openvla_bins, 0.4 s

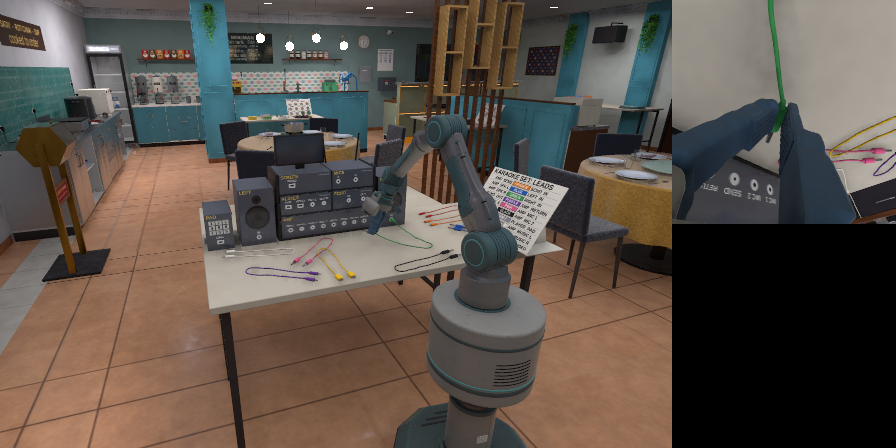R 155 31 1744, -32 90 28, -51 9 -86, 8. Base. Camera 1511, -1 -93 -36

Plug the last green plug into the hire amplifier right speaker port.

129 120 138 143 173 136 0 128 128 128
